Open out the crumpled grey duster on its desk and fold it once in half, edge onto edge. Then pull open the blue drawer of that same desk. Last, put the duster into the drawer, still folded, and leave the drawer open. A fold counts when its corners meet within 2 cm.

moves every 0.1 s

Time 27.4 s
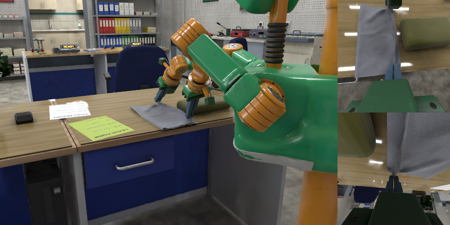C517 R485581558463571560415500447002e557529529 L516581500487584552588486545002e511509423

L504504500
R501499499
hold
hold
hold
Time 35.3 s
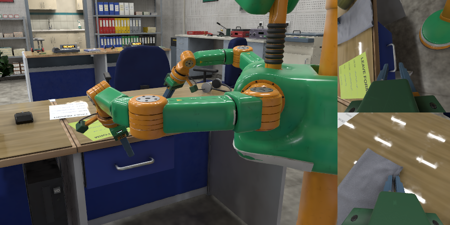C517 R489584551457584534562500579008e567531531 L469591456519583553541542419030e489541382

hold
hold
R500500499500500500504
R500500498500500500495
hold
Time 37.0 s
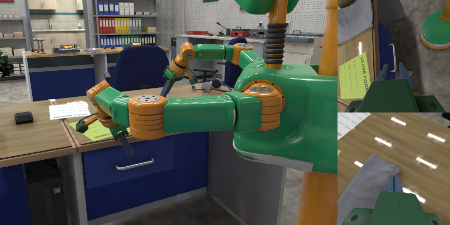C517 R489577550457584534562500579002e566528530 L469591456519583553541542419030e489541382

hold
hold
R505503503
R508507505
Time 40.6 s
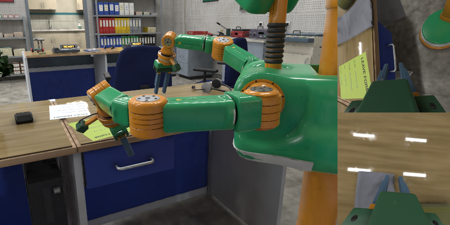C517 R487572560483593533589500546026e546522523 L469591456519583553541542419030e489541382

hold
R501510499
R500520499500500500495
R500524500
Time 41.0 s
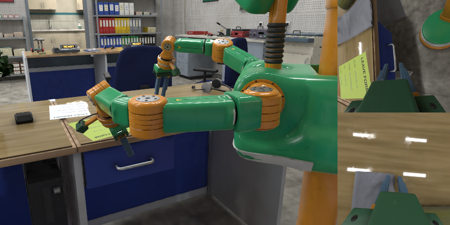C517 R487576560483593533589500546021e546524523 L469591456519583553541542419030e489541382

R500522500
R500513499
hold
hold
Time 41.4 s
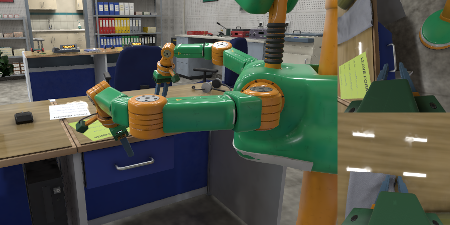C517 R487583560483593533589500546021e546527524 L469591456519583553541542419030e489541382

R501499498500500500493
hold
hold
hold
R501500499500501500494
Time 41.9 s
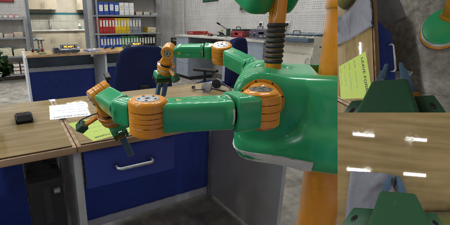C517 R487583560483593533589500546014e546527524 L469591456519583553541542419030e489541382

hold
hold
hold
R501499498501499500495
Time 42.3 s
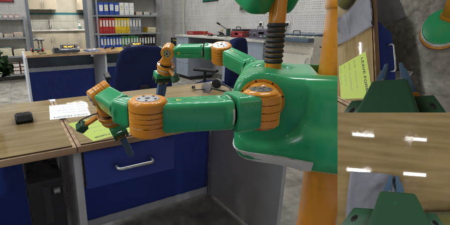C517 R487583560483593533589500545002e546527524 L469591456519583553541542419030e489541382

R500499498
R500499499500500500500
hold
R501494497
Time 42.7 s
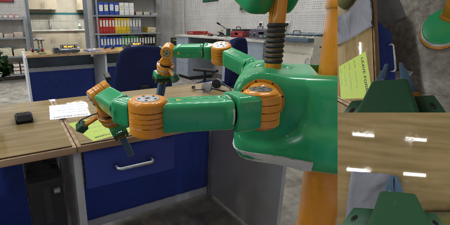C517 R486583560483593533589500545002e546527524 L469591456519583553541542419030e489541382

R501484494
R501483493
R501490496
hold
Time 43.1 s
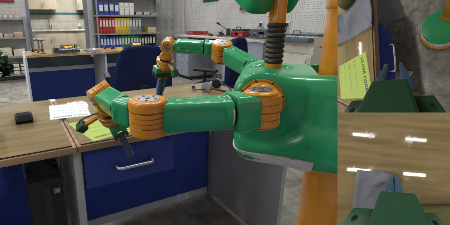C517 R486577559483593533589500545002e546524523 L469591456519583553541542419030e489541382

R500500499
hold
hold
hold
R498502492
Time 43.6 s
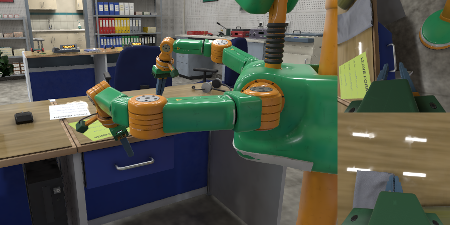C517 R486577559483593533589500545002e545525523 L469591456519583553541542419030e489541382

R495506486
R495512488
R497515493500500500510
R500510497500500500507
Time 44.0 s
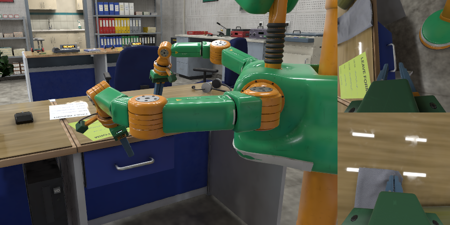C517 R484581555483593534589500545002e544526523 L469591456519583553541542419030e489541382

hold
hold
R501499499500500501508
hold
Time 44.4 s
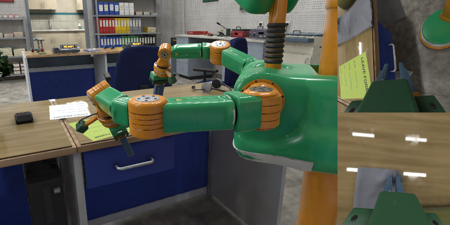C517 R484583555483593534589500545016e545526523 L469591456519583553541542419030e489541382

R502500500500500500500
hold
hold
R506499501
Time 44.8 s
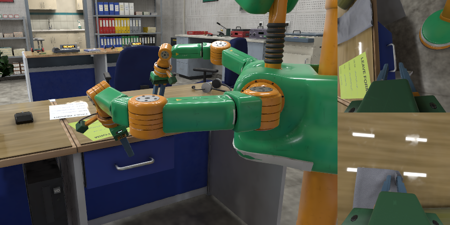C517 R484583555483593534589500545016e545526523 L469591456519583553541542419030e489541382

R510499504
R512500506
R512500505
R508502502
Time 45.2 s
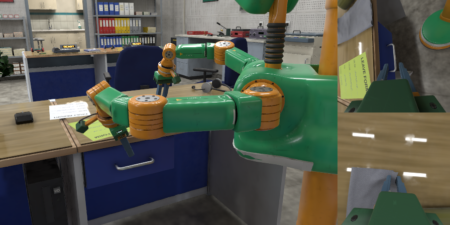C517 R488583557483593534589500545016e549526525 L469591456519583553541542419030e489541382

R504502500500500500506
R502491500
R502479501500500500511
R501472501
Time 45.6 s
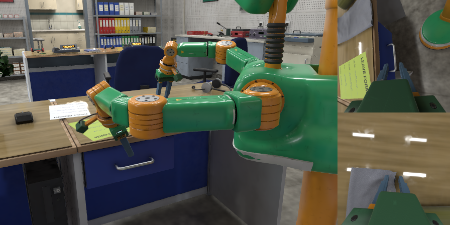C517 R489579558483593533589500545028e550525525 L469591456519583553541542419030e489541382

R501473501
R500482500
hold
hold
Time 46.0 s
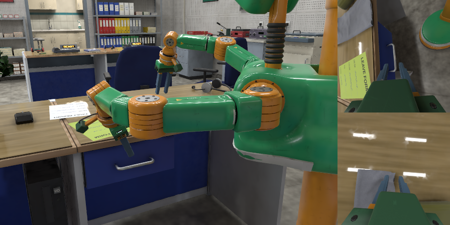C517 R489572559483593533589500545028e549523524 L469591456519583553541542419030e489541382

R501500499500500500500
hold
hold
R505508490500500500505
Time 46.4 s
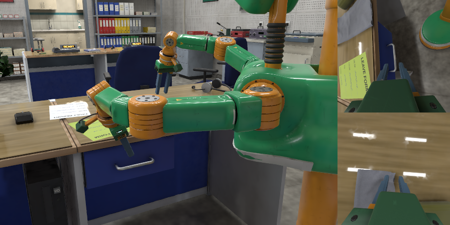C517 R489572559483593533589500545028e549523524 L469591456519583553541542419030e489541382

R508517482500500500507e512501506
R508520482
R506519485
R503518490500500499500
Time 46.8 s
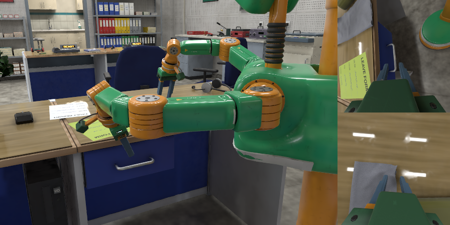C517 R491579553482592534589500545035e553524526 L469591456519583553541542419030e489541382

R500516495500500499496
R499510498
R499503498499500500491
R498499497
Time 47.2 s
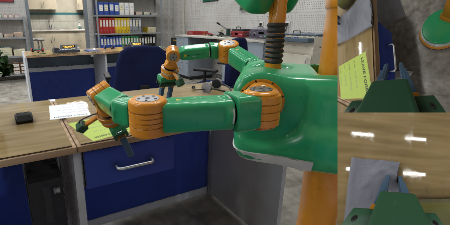C517 R491585551483593533589500545023e552525526 L469591456519583553541542419030e489541382

R497499497500500501490
R497500497
R497500496500500500493
R496499496500500500493
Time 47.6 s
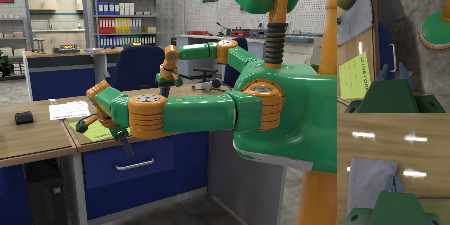C517 R490585550483593533589500545005e551525526 L469591456519583553541542419030e489541382

R496499497500500500504
hold
hold
R500498500
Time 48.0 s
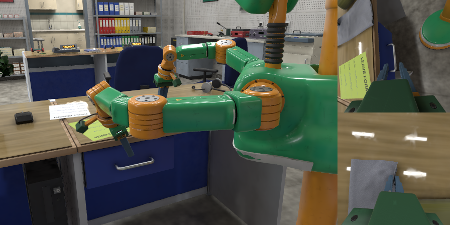C517 R488584550483593533589500545006e550525525 L469591456519583553541542419030e489541382

R499496502
hold
hold
hold
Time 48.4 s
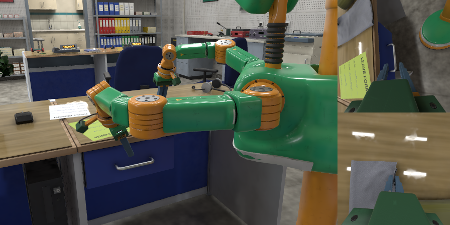C517 R488584550483593533589500545006e549525525 L469591456519583553541542419030e489541382

R499499503
R497499507
R496500508
R496500508
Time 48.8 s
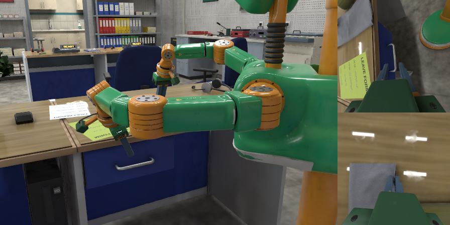C517 R486584553483593533589500545006e547525524 L469591456519583553541542419030e489541382

R496499508
R496500508
R496500508
R496499508
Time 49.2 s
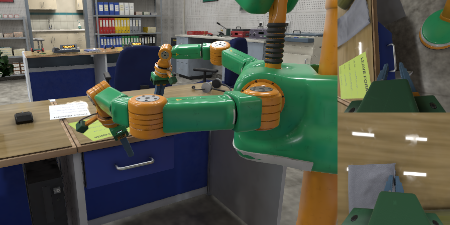C517 R484584557483593533589500545006e544527523 L469591456519583553541542419030e489541382

R498499504
hold
hold
R501499499
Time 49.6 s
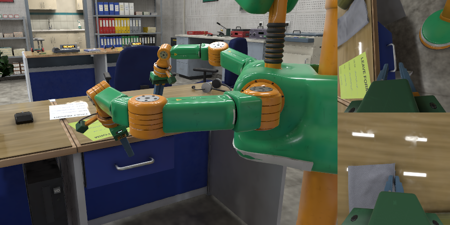C517 R484584558483593533589500545006e543527522 L469591456519583553541542419030e489541382

hold
L503498500499498500494
L513487505490489498500
L525475511481479496492e500463522
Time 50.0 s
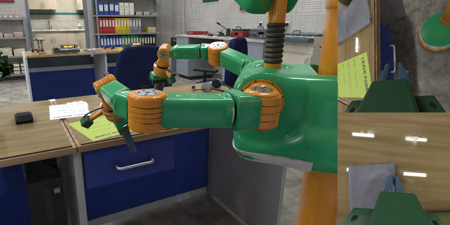C517 R483584558483593533589500545006e543527522 L472587457515587546550533420019e489539383

L531470514476474496500
L531471514476473495494
L530474518481473494500
L530478524489473493497
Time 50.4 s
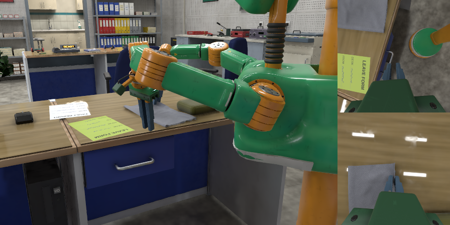C517 R484584559483593533589500545006e543527522 L483577463507597522576509436013e492522399

L529483532499474493500
L528486537506475494500
L527488540510475494500e510492517
L527490541511475494491e511492517
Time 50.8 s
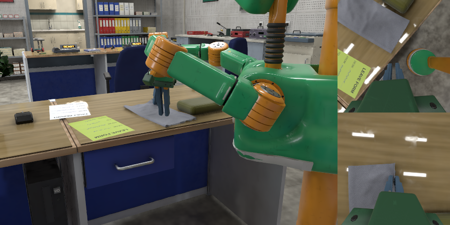C517 R484584558483593533589500545006e543527522 L496571480506596529597502474000e497517410

L525494542512476494500e511494517
L523500542513477495500e511497516
L519509542518480498500e508498511
L516515540523484502500
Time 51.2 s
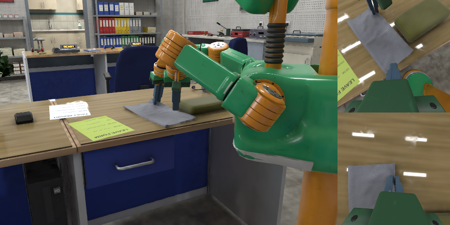C517 R484584558483593533589500545006e543527522 L504572496499590544600500503000e502515417

L514519535523488503500
L513521526518492502500
L509522514511496500500e505507512
L505519504e495514506
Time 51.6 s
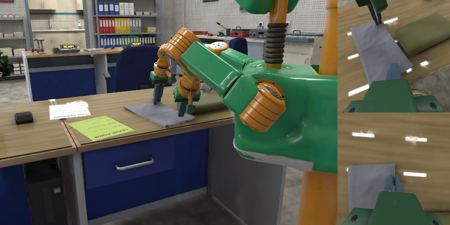C517 R484584558483593533589500545006e543527522 L509582508488576564598501518000e507514422

L501511499e493512502
L501504498
hold
hold
